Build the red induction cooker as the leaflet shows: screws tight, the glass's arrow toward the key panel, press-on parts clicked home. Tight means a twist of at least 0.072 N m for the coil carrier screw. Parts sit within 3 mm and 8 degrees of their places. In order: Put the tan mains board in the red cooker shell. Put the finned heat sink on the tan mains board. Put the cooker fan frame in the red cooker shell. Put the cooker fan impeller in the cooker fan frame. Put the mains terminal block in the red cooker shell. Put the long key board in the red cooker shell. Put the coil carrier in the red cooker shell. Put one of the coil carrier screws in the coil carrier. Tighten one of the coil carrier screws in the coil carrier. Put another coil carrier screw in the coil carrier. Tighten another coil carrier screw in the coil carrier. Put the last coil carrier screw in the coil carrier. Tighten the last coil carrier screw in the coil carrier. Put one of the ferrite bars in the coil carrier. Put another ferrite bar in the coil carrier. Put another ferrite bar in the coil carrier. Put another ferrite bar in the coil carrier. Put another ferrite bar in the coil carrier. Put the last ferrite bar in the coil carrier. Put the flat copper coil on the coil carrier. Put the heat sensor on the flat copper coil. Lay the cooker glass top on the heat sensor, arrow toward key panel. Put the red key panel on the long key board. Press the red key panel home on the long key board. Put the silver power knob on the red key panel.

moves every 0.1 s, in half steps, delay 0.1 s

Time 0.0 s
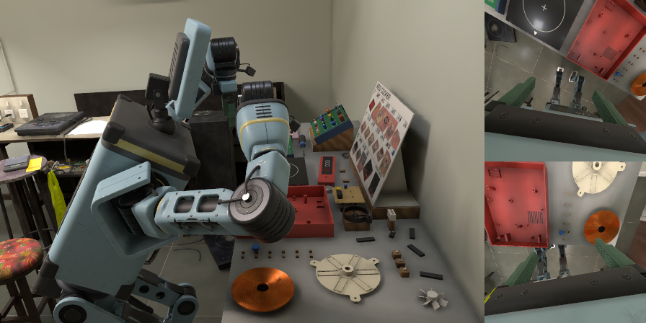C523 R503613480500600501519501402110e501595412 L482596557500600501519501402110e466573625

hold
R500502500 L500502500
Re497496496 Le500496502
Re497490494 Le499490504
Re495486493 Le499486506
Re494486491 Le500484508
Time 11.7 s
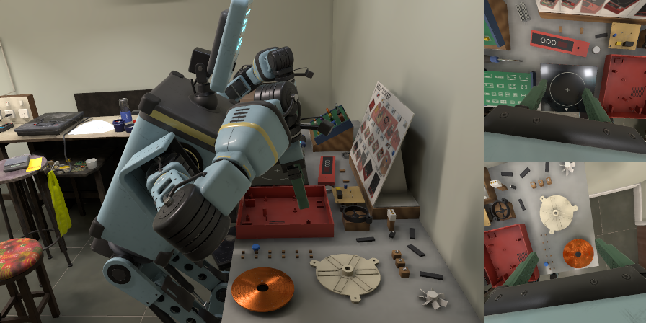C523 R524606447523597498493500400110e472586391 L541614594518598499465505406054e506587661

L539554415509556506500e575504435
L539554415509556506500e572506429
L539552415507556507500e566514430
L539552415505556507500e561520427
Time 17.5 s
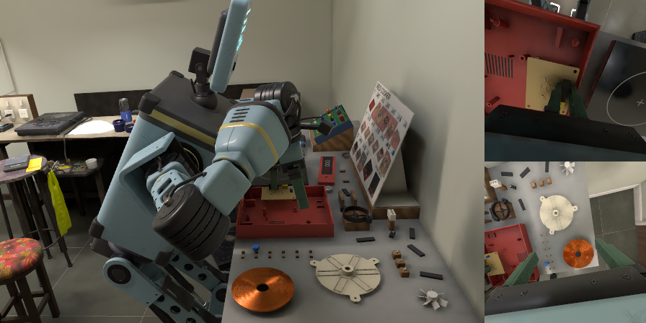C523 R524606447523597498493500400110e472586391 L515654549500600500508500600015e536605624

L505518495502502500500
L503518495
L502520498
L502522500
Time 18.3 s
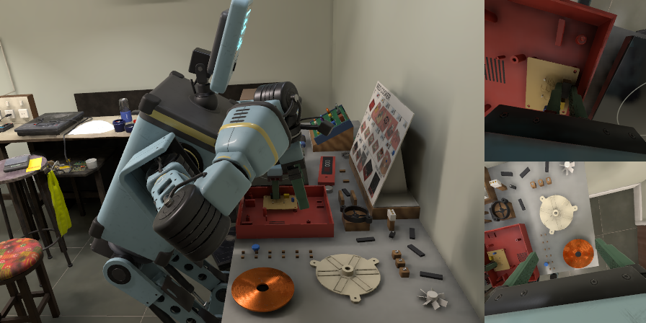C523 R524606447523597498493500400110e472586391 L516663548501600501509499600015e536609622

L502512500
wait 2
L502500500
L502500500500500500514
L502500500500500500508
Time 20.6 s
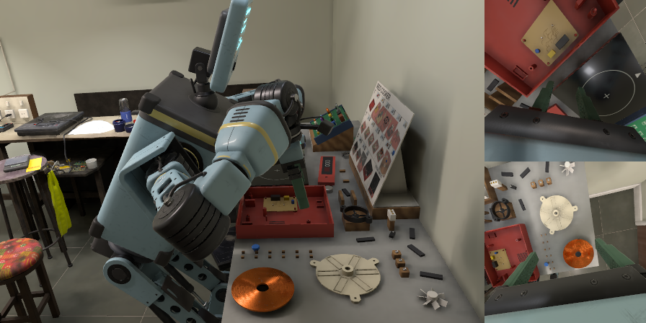C523 R524606447523597498493500400110e471586391 L532643566500600501443499582044e526598644

L554500559502434498500
L554500557502434498500
L554500559500434500500
L552502559500434500500e472496532
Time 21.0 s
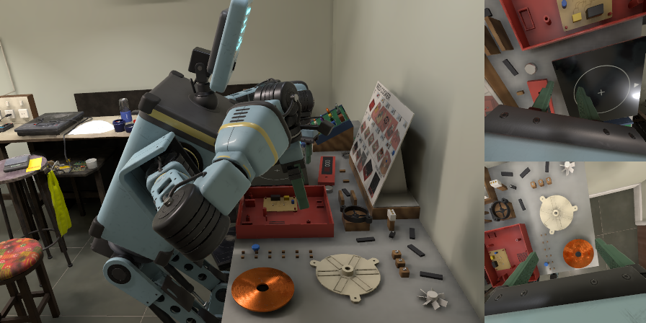C523 R524606447523597498493500400110e471586391 L544644578500600501410500544044e519599652

L552500559500432500500
L552500557500434500500
L554500559502434498500
L554502559502432500500
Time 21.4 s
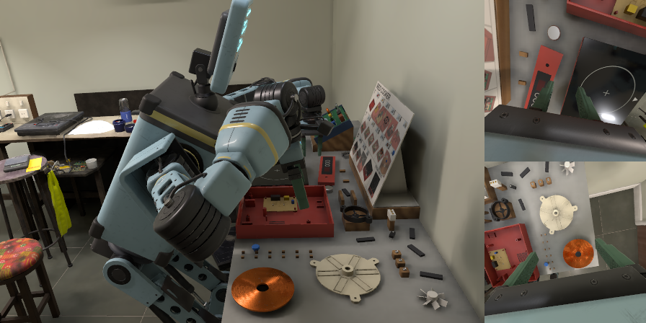C523 R524606447523597498493500400110e472586391 L555644591500600500400500495044e514599657

L554500557500434500500
L554500559500434498500e493494505
L554500559502432498500
L554498559502432500500
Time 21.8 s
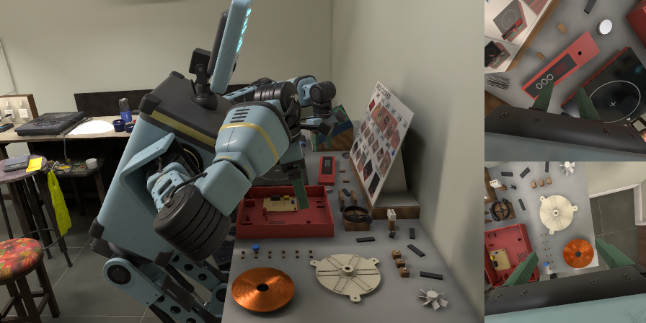C523 R524606447523597498493500400110e472586391 L567644603500600500415500447044e513598658

L552500557500434500500
L554500559500434498500
L554500559500434498500
L554500559500434500500e514494487
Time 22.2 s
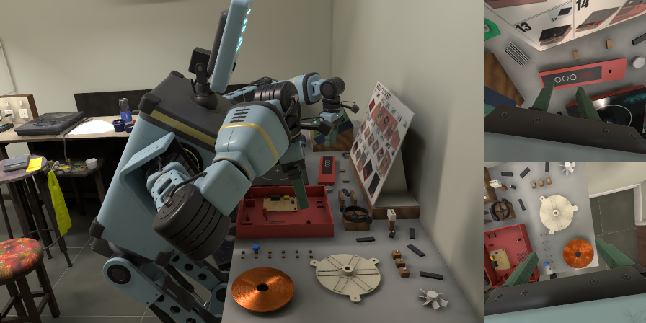C523 R524606447523597498493500400110e472586391 L579643616500600500451500413044e514599657

L552502557502434500500e515494485
L554502557502434500500e521494480
L549512556502436500500
L544522551500444498500
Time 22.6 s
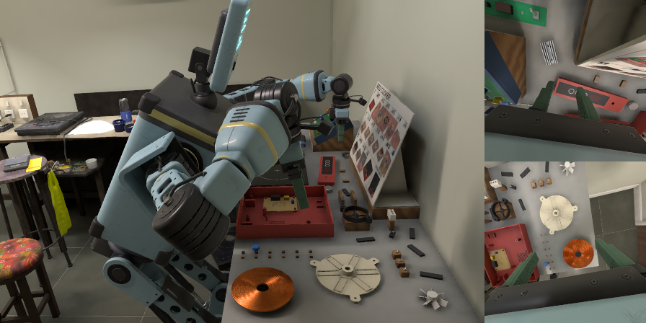C523 R524606447523597498493500400110e471586391 L590644628499600500499500400044e518598653

L528542531500466498500
L510556510
L500554500502498500500
L500540500
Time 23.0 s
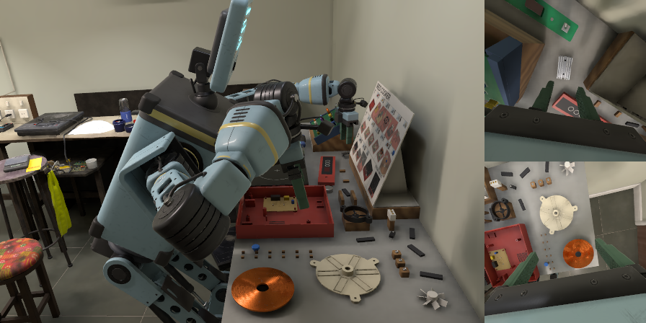C523 R524606447523597498493500400110e472586391 L595653634500600500520500402044e519603651

L500522500
hold
hold
hold
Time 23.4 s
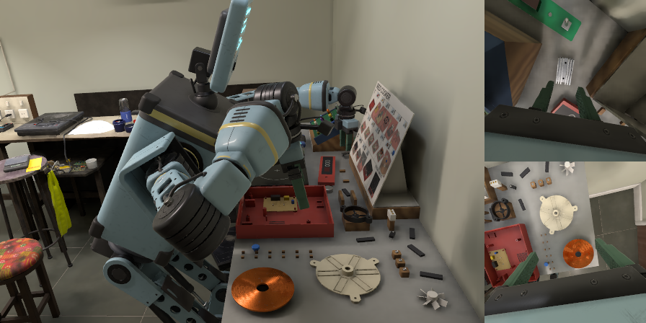C523 R524606447523597498493500400110e472586391 L595657634500600500520500402044e519604652

hold
L504504501502498489500
L507510505506496478500
L512516510511492463500
L514522511513488453500e450504546
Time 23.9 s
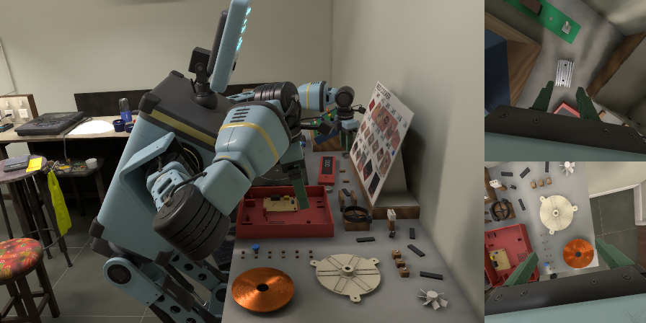C523 R524606447523597498493500400110e471586391 L596659634511599503522501403044e514605657

L512524510510490457500
L509524504506494466500
L506526501504498481500
L502526500501500494460
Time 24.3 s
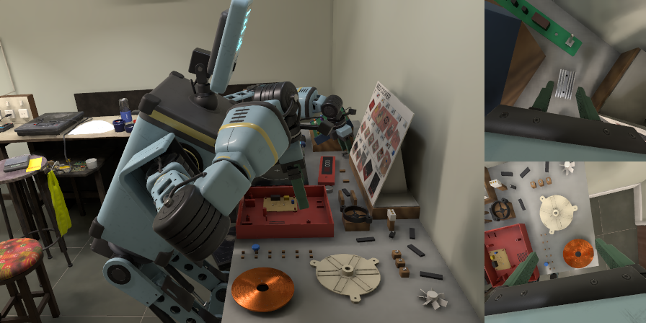C523 R524606447523597498493500400110e472586391 L599664636538592511529500404044e507607662

L500516500500500500460
L500506502500500500460
hold
hold
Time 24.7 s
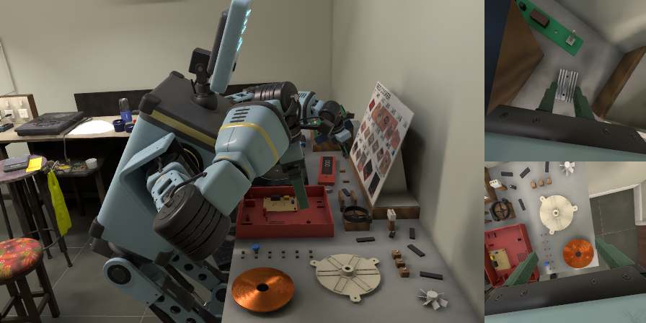C523 R524606447523597498493500400110e472586391 L599667636539591512529500404031e507608662

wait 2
L500484500
L500462500
L499434496
L495418493
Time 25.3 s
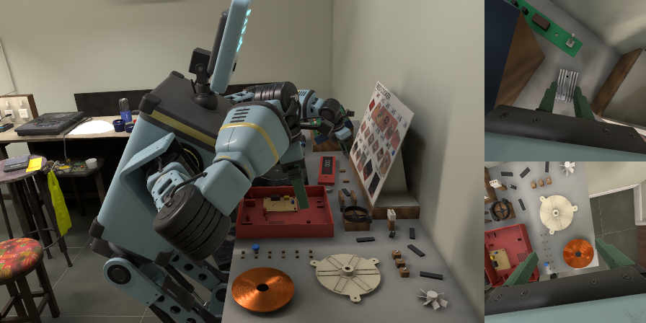C523 R524606447523597498493500400110e472586391 L599661636539591512529500404031e507606663

L484414481500502500500
L471420465500504502500e491470506
L454442444500506502500e491474506
L441468426500508500500
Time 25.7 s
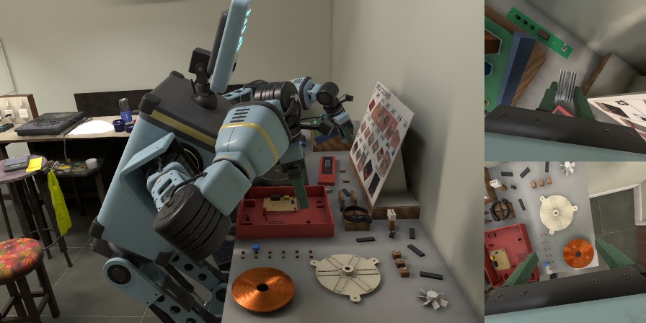C523 R524606447523597498493500400110e472586391 L594644631539591511527500404031e505600664

L433490419500508500500
L431496416498510502500
L430500414498510502500
L430500412498510502500e513496491
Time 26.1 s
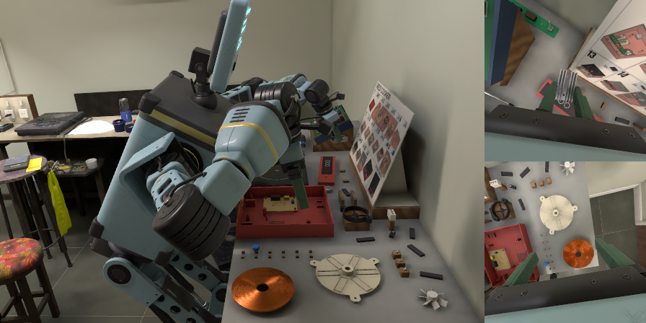C523 R524606447523597498493500400110e472586391 L579641613540591508520500402031e504600664

L430502412498510502500e516492489
L428500414500510500500e523494483
L428500412500510500500e530492478
L428504414500510502500e540494466
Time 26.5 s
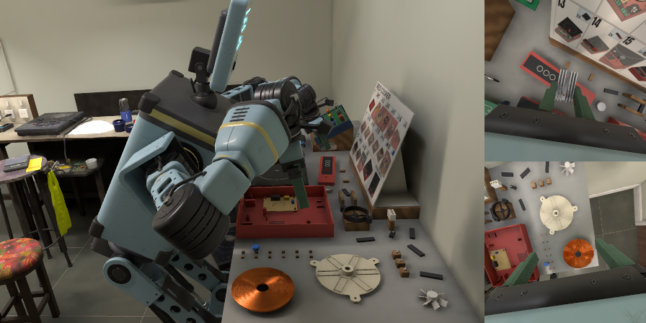C523 R524606447522597498493500400110e472586391 L564641595540591506513500401031e509598661

L432498413498510500500e543488461
L430502414498510500500
L428500414500510500500
L428498414500510502500
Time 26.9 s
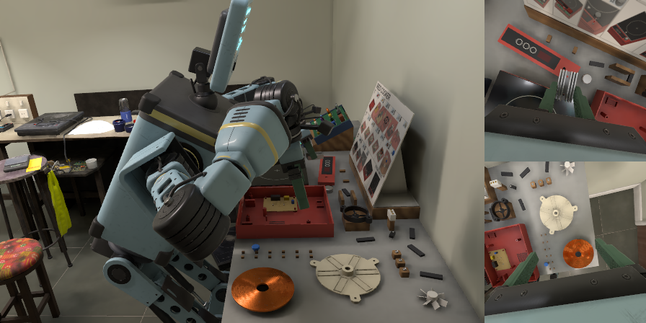C523 R524606447523597498493500400110e472586391 L549641576541591502506500400031e520596650

L430498414500510502500
L430500414500510500500e559482407
L428500414498510500500
L430500414498510500500e547468387
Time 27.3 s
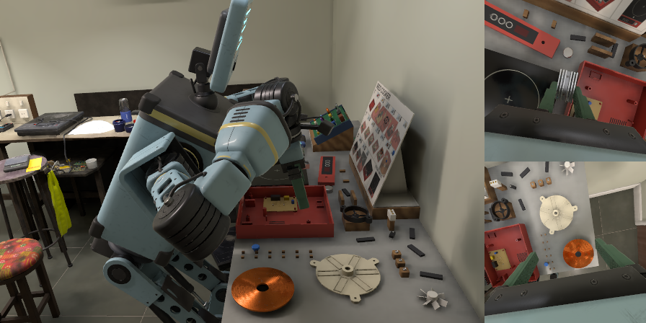C523 R524606447523597498493500400110e471585391 L534641558541591500499500400031e533593630

L433506417500510500500e536460381
L441512428500508500500e526474391
Re498496500 L455530448500506500500e518504415
L469550467500504500500
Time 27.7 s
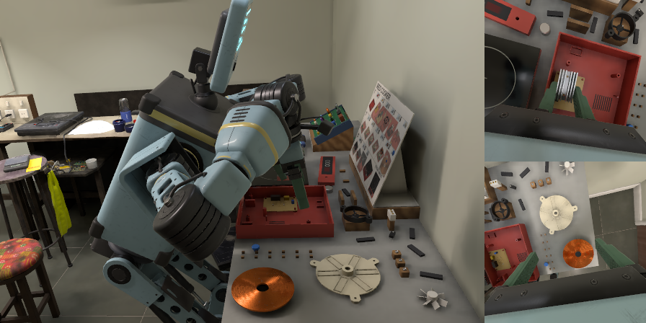C523 R524606447523597498493500400110e472586391 L520643542541591497493500400031e539589607

L484550483
L497538494498502500500
L500522500
hold
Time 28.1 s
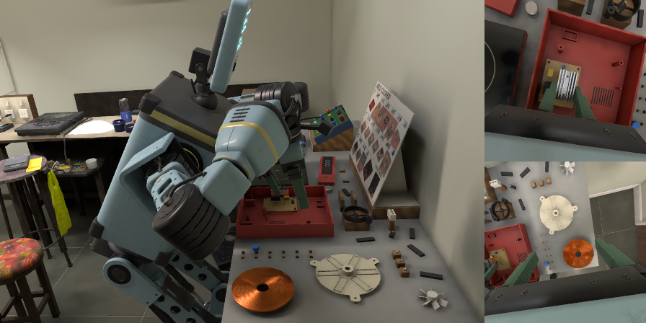C523 R524606447523597498493500400110e471586391 L517653539541591496491500400031e540594603

hold
hold
L498506498
L497514496502500500500
L497518496
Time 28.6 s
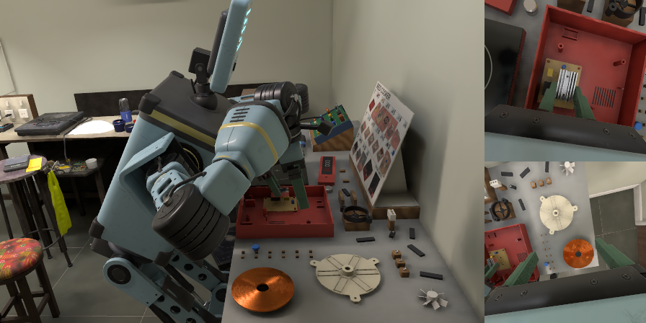C523 R524606447523597498493500400110e471586391 L517654538541591496491500400031e540596602

L497518496502498502500
L497518496
L500520498
L500522500
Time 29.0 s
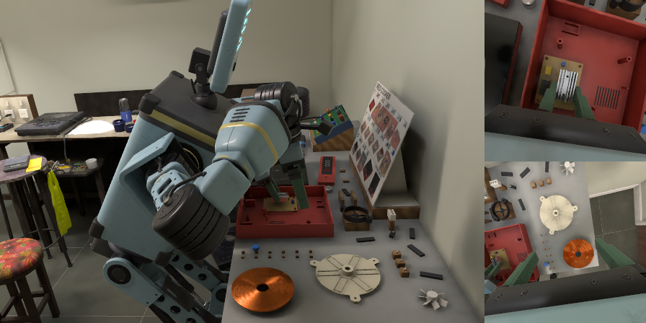C523 R524606447523597498493500400110e471586391 L516658538540591498491501400031e541598600

L500522502
L498518500
L498514500
L500514500
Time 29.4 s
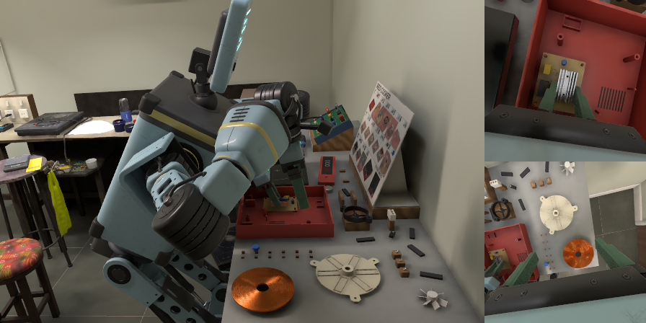C523 R524606447523597498493500400110e471586391 L516661538541591498492501400031e541600600

Le500502502
hold
hold
L500510500
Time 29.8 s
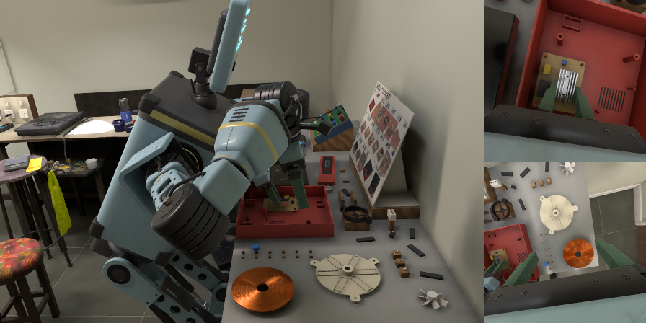C523 R524606447523597498493500400110e471586391 L516661538541591498492501400031e541600600

L500508500
L500504500
L500502500
L500500500
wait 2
L500492500
L500484500
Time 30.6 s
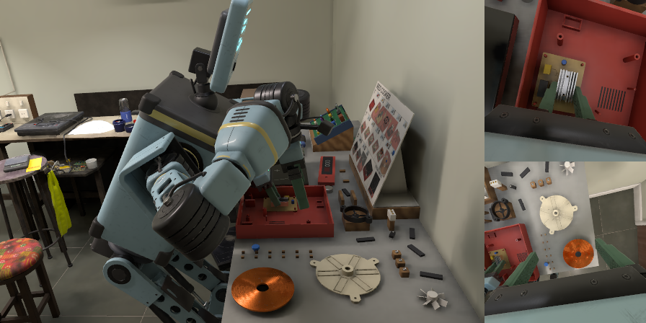C523 R524606447523597498493500400110e471586391 L516661538540591498491501400031e541599600

L500486500
hold
hold
hold
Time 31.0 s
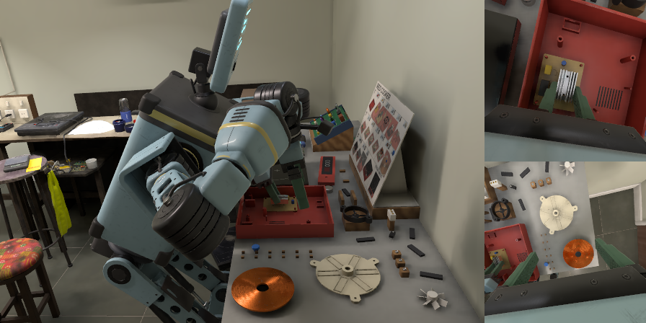C523 R524606447523597498493500400110e471586391 L516659538540591498491501400031e541598600

L500508500500502498500
L498518500
L498520500
L500516500
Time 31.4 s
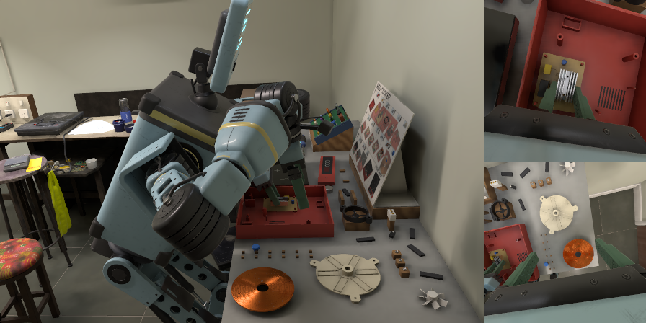C523 R524606447523597498493500400110e471586391 L516661538541591497491501400031e541600600

L500514500
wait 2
L502510500
L502506500
L502504502500498500500
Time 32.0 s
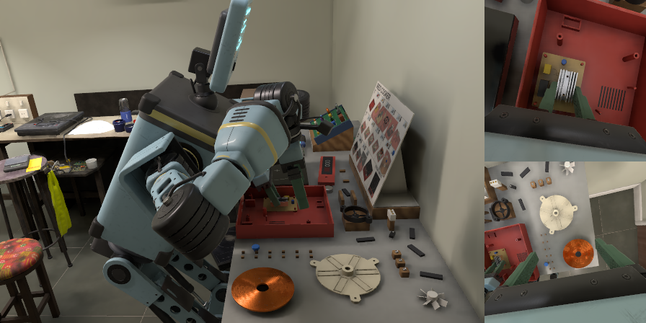C523 R524606447523597498493500400110e471586391 L516661538541591497490501400031e541600600

L502504502498496500500
L500504502500498500500
L500504502502502500500
L500504500502504500500
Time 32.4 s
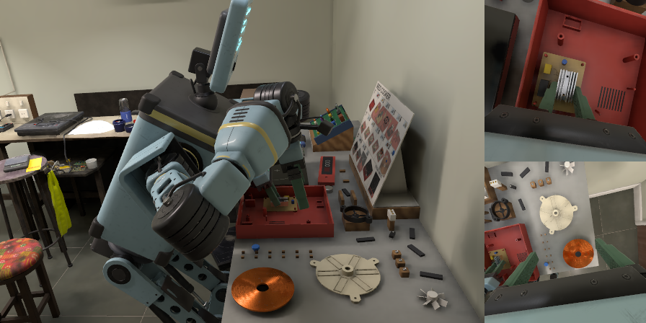C523 R524606447523597498493500400110e471586391 L516661538541591497491501400031e541600600

L498504500502504500500
hold
L498504500500498502500
L500504498498494502500
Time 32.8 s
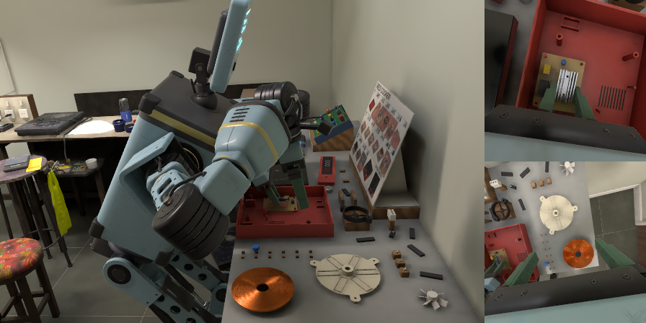C523 R524606447523597498493500400110e471586391 L516661538542591497489502401031e541600599

hold
L502504498500500500500
L502504498500504500500
L504504499502504500500
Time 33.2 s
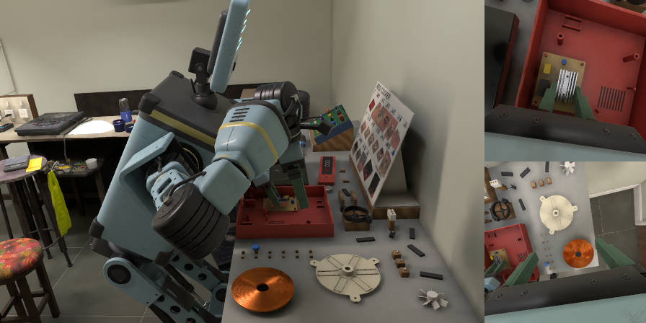C523 R524606447523597498493500400110e471586391 L516661538541591498491502400031e541600599

hold
L502504502500500500500
L502504502498498500500
hold
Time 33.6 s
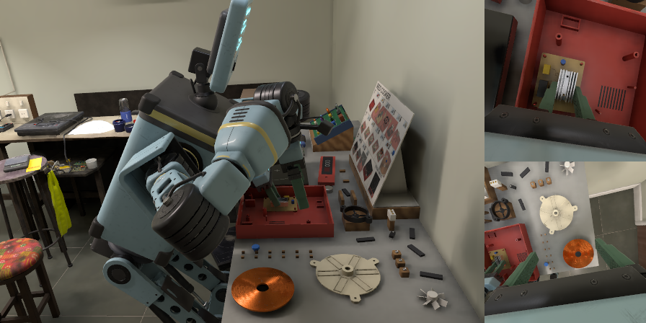C523 R524606447523597498493500400110e471586391 L516661538541591497490502401031e541600600

L500504502
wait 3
L500502502
Le500496500
hold
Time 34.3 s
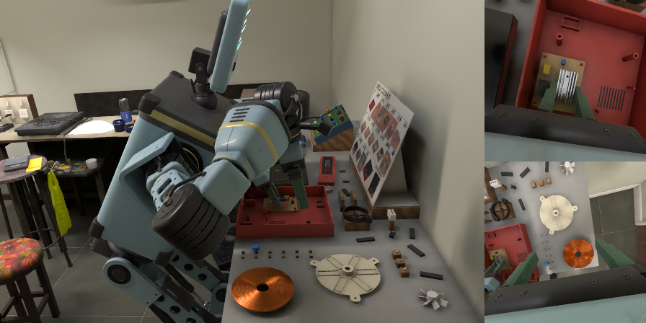C523 R524606447523597498493500400110e471586391 L516661538541591497490501400031e541600600

hold
L500494500
L500486500
L500488500
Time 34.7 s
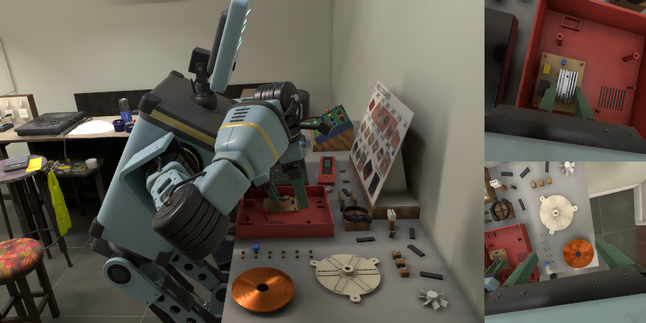C523 R524606447523597498493500400110e471586391 L516661538541591497490501400031e541599600

hold
hold
L502506500
L500514502
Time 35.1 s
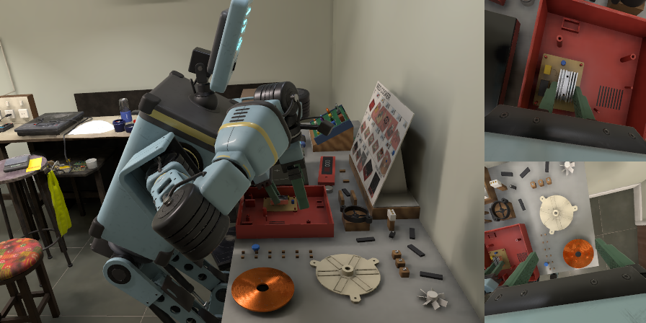C523 R524606447523597498493500400110e471585391 L516660538541591497490501400031e541599600

L500518502
L500516500
hold
hold
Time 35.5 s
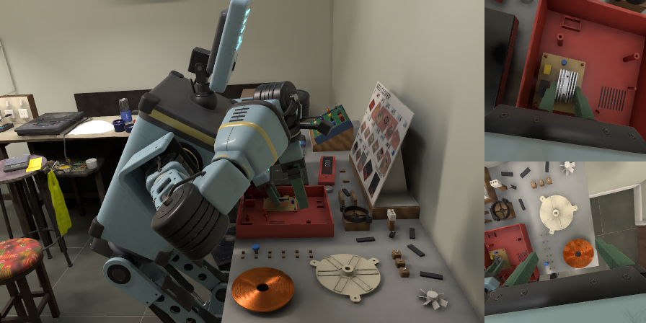C523 R524606447523597498493500400110e471585391 L516661538541591497490501400031e541600600

L502508500
L502504500500498500500
L502504502
L502504502498496500500
L500504502500498500500
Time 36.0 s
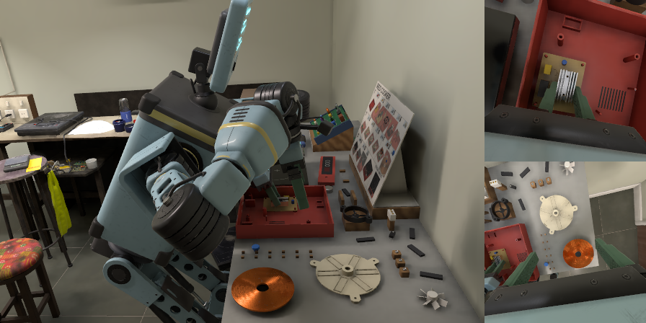C523 R524606447523597498493500400110e471586391 L517661538541591497491501400031e541600600

L500504500502502500500
L498504500502506500500
L498504500502504500500
L498504500
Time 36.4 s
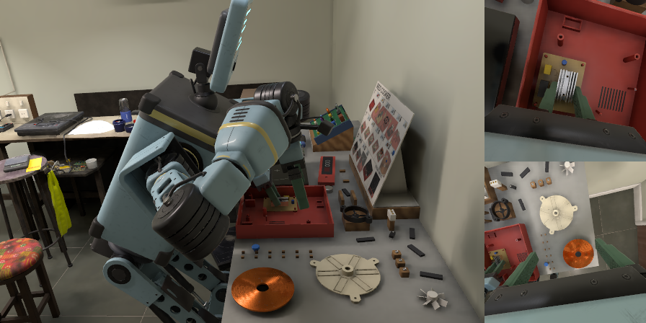C523 R524606447523597498493500400110e471585391 L516661538542591497490501401031e541600600

L498504498500498500500
L500504498498496500500e499500496
L500504498498496502500e500498500
L502504498
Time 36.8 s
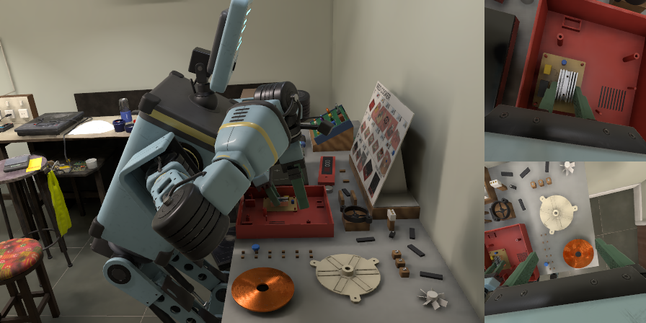C523 R524606447523597498493500400110e471585391 L516661538542591498491501400031e541600599

L502504498500502500500
L504504499502504500500
L504504501502504500500
L502504502500500500500
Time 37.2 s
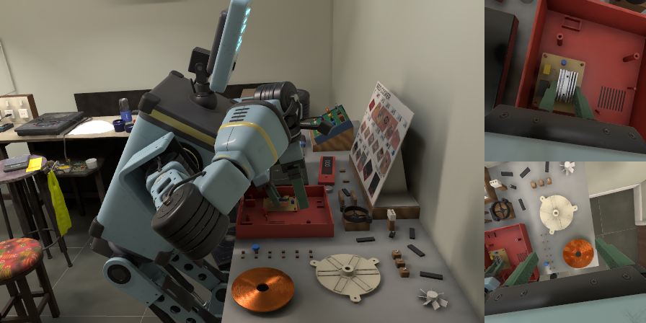C523 R524606447523597498493500400110e471585391 L517661538541591498490502401031e541599600

L502504502498498498500
hold
L500504502
hold
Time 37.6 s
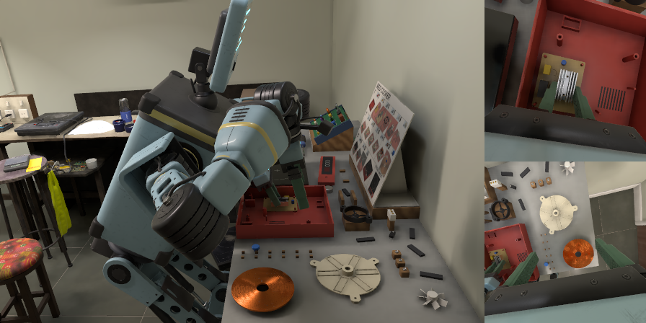C523 R524606447523597498493500400110e471585391 L517661538542591497491501400031e541600600

hold
L500502502
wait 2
L500492500
L500486500
L500488500
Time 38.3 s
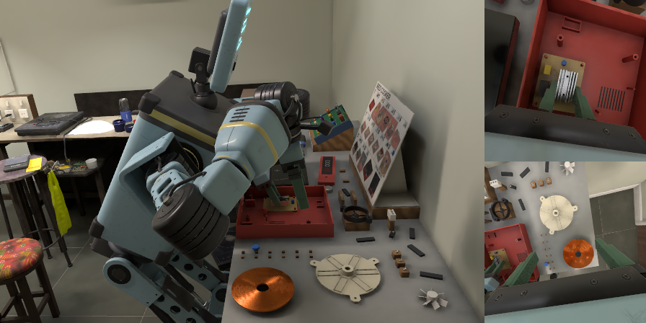C523 R524606447523597498493500400110e471585391 L517660538542591497491501400031e541599600

hold
hold
hold
L496500501500500502500
L492504500
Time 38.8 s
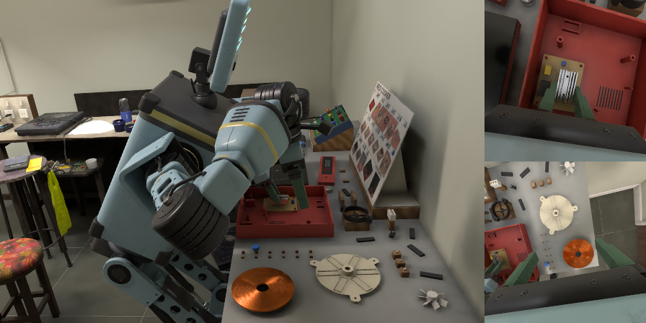C523 R524606447523597498493500400110e471585391 L516659538541591497491501400031e541598600

L494510499
L498514500
L500516500
L500514500
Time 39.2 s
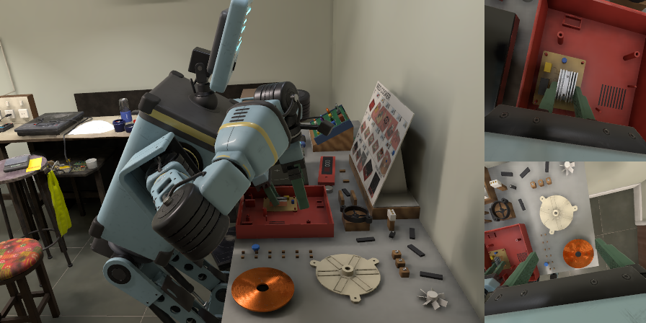C523 R524606447523597498493500400110e471585391 L516662538541591497491501400031e541600599

L500510500
hold
hold
hold
L500500500
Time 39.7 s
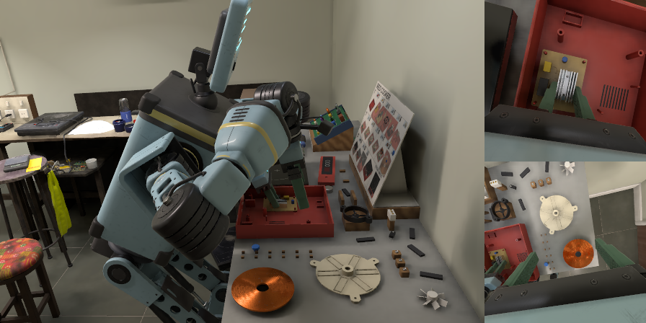C523 R524606447523597498493500400110e471585391 L515663538541591497491501400031e541601600

L500500500502500500514
L500500500500500500507
hold
hold
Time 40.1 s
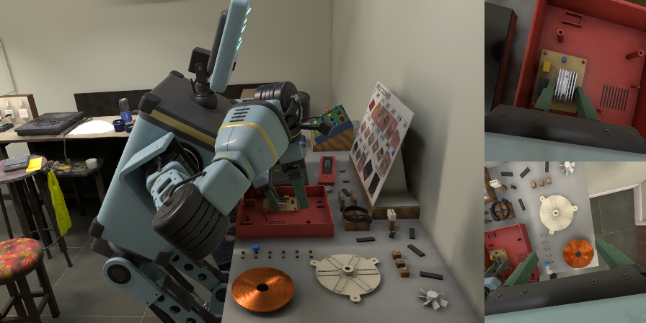C523 R524606447523597498493500400110e471585391 L515663538541591497491501400038e541601600

L500498500
L500488500
L500476500
L500472500
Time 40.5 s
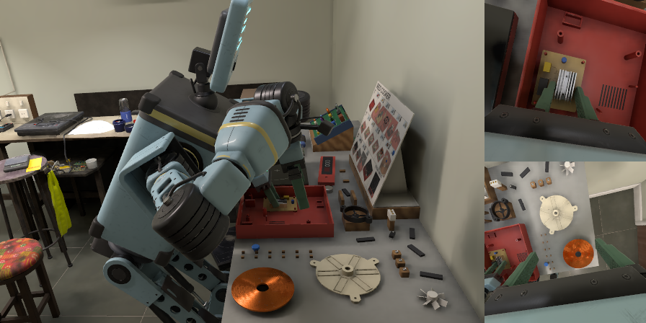C523 R524606447523597498493500400110e471585391 L515661538541591497491501400038e541600600

L500476500e498476498
L500486502e498482498
L500494500e500494500
hold
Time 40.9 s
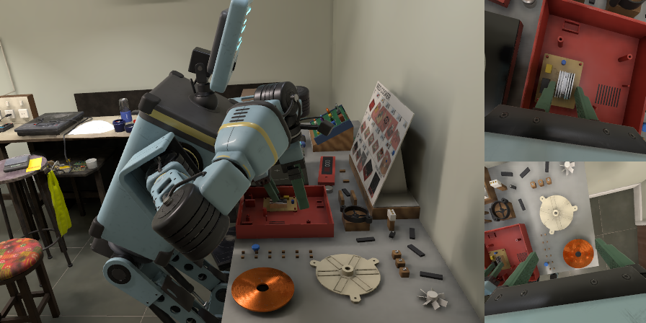C523 R524606447523597498493500400110e471586391 L515657538541591497491501400038e541597600

hold
L500500500502500500474
hold
hold
